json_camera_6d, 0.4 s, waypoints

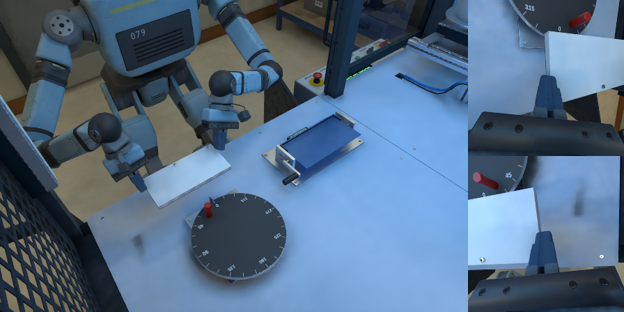R -245 77 876, 37 83 41, -78 52 -34, 0. L -43 -31 966, -6 98 19, -87 4 -50, 0. Camera 1670, -5 -69 -73
{"right": {"position": [-0.245, 0.077, 0.876], "rotation": [0.495, 0.198, -0.846, -0.784, 0.522, -0.336], "gripper": 0.000}, "left": {"position": [-0.043, -0.031, 0.966], "rotation": [0.497, 0.197, -0.845, -0.866, 0.040, -0.499], "gripper": 0.000}}

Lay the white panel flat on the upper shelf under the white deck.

{"right": {"position": [-0.308, 0.029, 0.930], "rotation": [0.525, 0.271, -0.807, -0.774, 0.545, -0.320], "gripper": 0.000}, "left": {"position": [-0.122, -0.074, 1.015], "rotation": [0.524, 0.269, -0.808, -0.843, 0.027, -0.538], "gripper": 0.000}}
